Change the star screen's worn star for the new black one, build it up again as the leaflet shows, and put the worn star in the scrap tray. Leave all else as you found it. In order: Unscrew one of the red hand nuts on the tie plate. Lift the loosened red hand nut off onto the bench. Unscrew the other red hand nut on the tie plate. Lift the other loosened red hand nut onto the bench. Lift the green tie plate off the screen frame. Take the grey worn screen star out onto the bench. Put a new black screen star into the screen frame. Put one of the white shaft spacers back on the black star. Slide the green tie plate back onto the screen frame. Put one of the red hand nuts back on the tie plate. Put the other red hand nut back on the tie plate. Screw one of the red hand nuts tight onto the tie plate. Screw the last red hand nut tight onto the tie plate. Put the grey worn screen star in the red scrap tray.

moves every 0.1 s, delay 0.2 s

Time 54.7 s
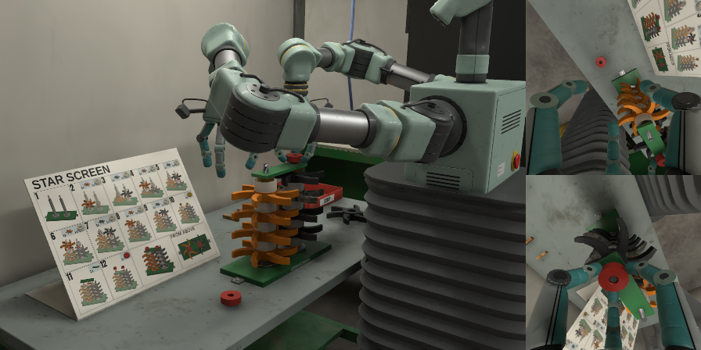C514 R522572590500600500494500400041t500472646i525515647m475513647e568515643 L483565533500600500421500561085t500551647i544475647m456475647e499531469

R502498500500418500500t500519492i475485486m527487485
R502498500500417500500t500518492
R502498500500417500500i476486487
R502498500499416500500m527488486
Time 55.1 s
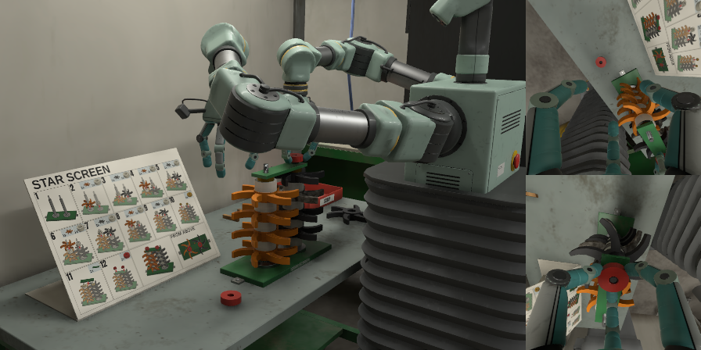C514 R521573590500600500561500421036t500474645i522513645m476511646e568513642 L483565533500600500421500561085t500551647i544475647m456475647e499531469

R502498501499416500500
R502498500499416500500
R502498500500417500500
R502498500500417501500
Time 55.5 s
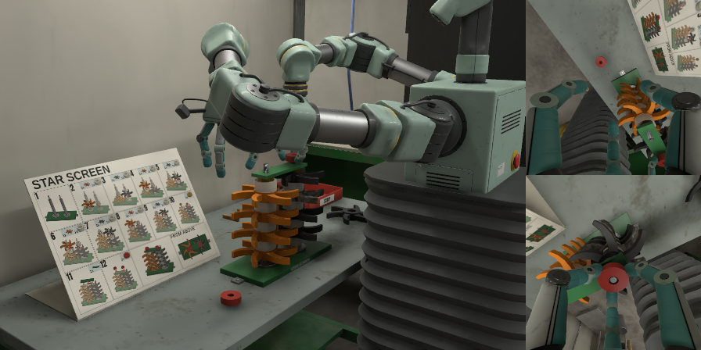C514 R521573590501600500600499510036t500474645i522513645m476511646e569510641 L483565533500600500421500561085t500551647i544475647m456475647e499531469

R502498500500417501500
R502498501499416500500
R502498501500416500500
R502498501500416500500
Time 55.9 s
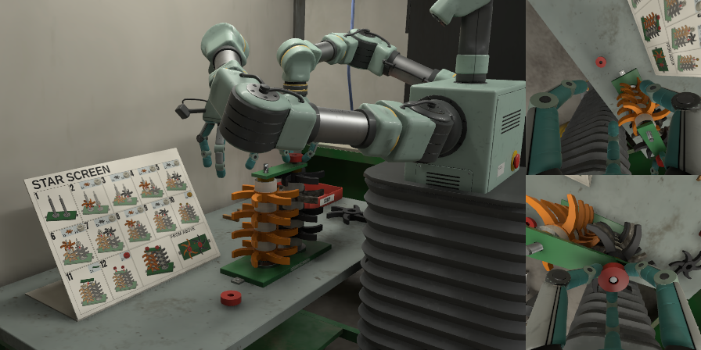C514 R521573589500600500564500577036t500474645i523513645m476511646e570508641 L483565533500600500421500561085t500551647i544475647m456475647e499531469

R502498501500417500500e499500498
R502498501499417500500
R502498501499417500500m527489486
R502498501499417500500
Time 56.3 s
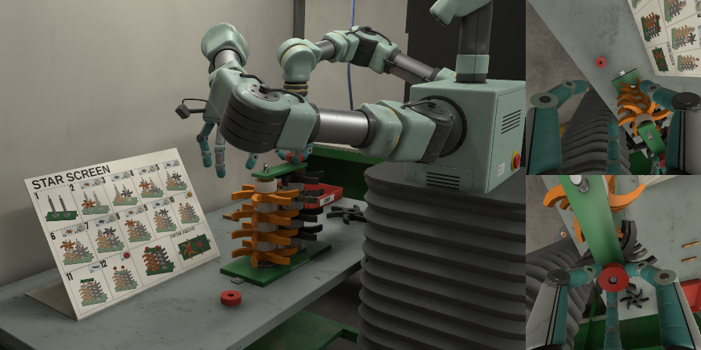C514 R522573589500600500468500595036t500474645i523513645m476511646e570507640 L483565533500600500421500561085t500551647i544475647m456475647e499531469

R502498500500416500500
R502498500500421501500
R502498500500441500500
hold
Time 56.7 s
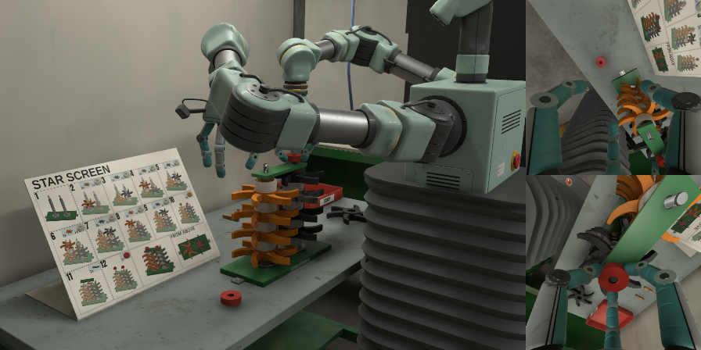C514 R522572590500600500411501545036t500474645i523513645m477512646e571506640 L483565533500600500421500561085t500551647i544475647m456475647e499531469

R502498500500485500500
Ri474487486
hold
hold
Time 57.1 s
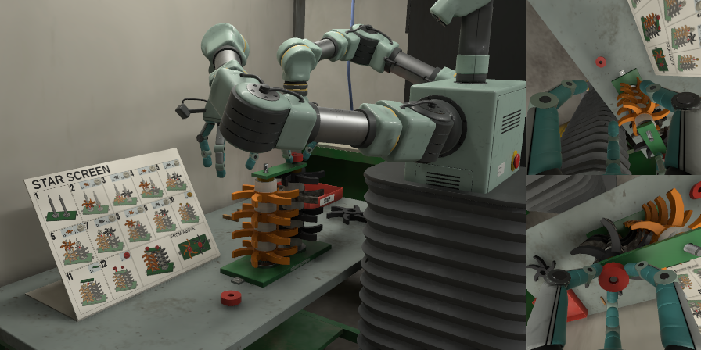C514 R522572590500600500400500496036t500474645i523513645m477512646e571505640 L483565533500600500421500561085t500551647i544475647m456475647e499531469

R501498501500503500500t500513495i480490491m521491491
R501498501500510500500t500505499i493496498m508497498
R501498500500531500500t500499500i501500500m499500500
R502499500500554500500t500498500i501501500m498501500
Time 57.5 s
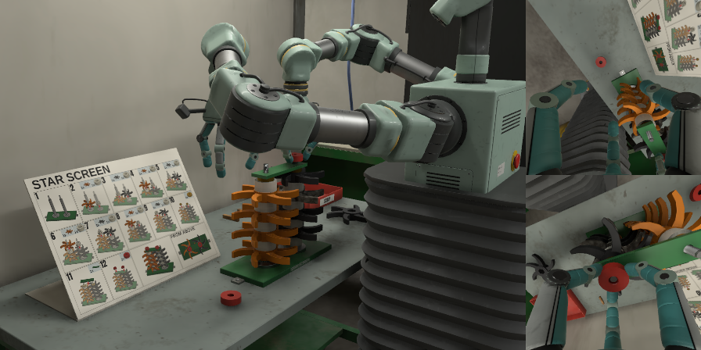C514 R522572590500600500400500496036t500474645i523513646m476512646e571505640 L483565533500600500421500561085t500551647i544475647m456475647e499531469

R502499500500571500500t500497500i502502500m497501500
R502499500500579500500t500496500i502503500m497502500
R502499501500582500500t500494500i504504500m495503500
R502499500500583500500i504503500m496503500e497507501
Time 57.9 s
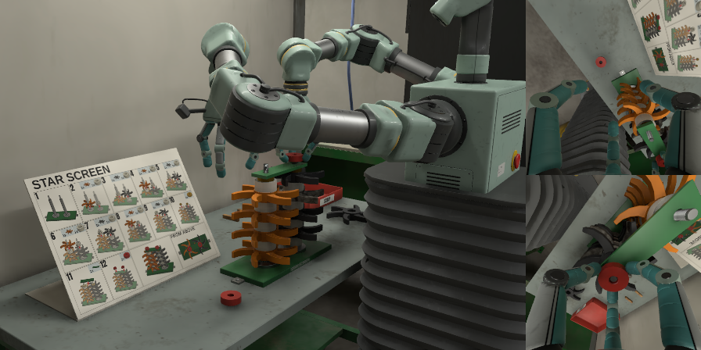C514 R522572590500600500413500549043t500471646i526514646m474513646e571506640 L483565533500600500421500561085t500551647i544475647m456475647e499531469

R502499500500583500500m497503500
R501499500500583500500t500499501m499502500
R502498500500583500500
R501498500501583500500
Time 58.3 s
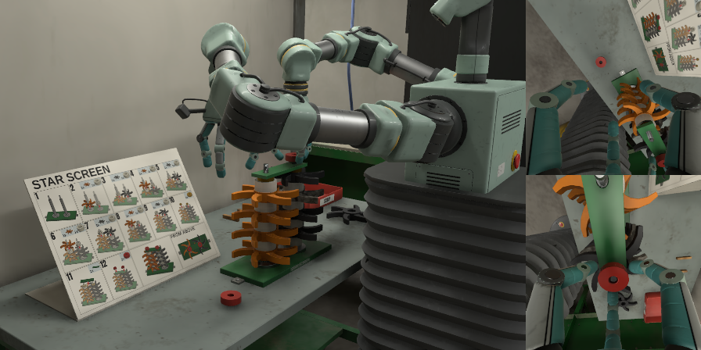C514 R522572590500600500494500600053t500465646i530518646m470517646e570507641 L483565533500600500421500561085t500551647i544475647m456475647e499531469

R502499501501583500500
R502499500500583500500
R502499500500584500500e496511502
R502499500500584500500
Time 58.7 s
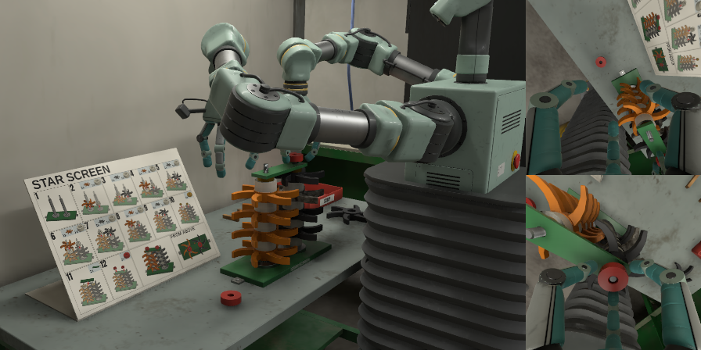C514 R521572590500600500566500575054t500465647i530518646m470517646e570508641 L483565533500600500421500561085t500551647i544475647m456475647e499531469

R502499500500584500500
R502499501500583500500
R502499500500583500500
R502499500500583500500
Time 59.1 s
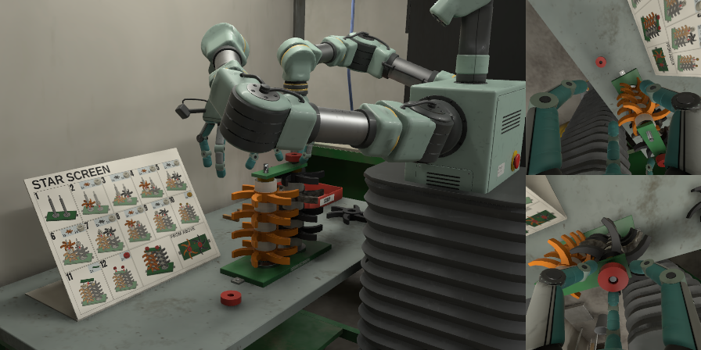C514 R521572590500600500600500495054t500465647i530518646m470517646e569511642 L483565533500600500421500561085t500551647i544475647m456475647e499531469

R501499500500583500500
R501498500500583500500
R501498500500583500500
R502499500500579499500t500505500i497498500m503498500
